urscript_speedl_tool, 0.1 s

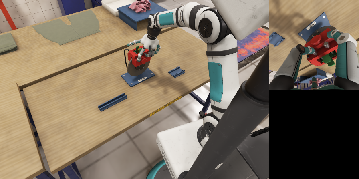R 60 672 912, -17 96 24, -53 -29 80, 148, tips 0 -12 144, 66 -22 147, 69 94 130, -69 95 130, -57 -18 147. Base. Camera 892, -1 74 67, 100 2 0

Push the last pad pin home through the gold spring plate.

speedl(in_tool([0.005, 0.014, 0.006, 0.00, 0.00, 0.00]), a=5)
rq_move(37)
set_thumb([0.000, -0.019, 0.008])
set_index([0.000, 0.000, 0.000])
set_middle([0.000, 0.000, 0.000])
set_ring([0.000, 0.000, 0.000])
set_little([0.000, 0.000, 0.000])
set_base([0.000, 0.000, 0.00])
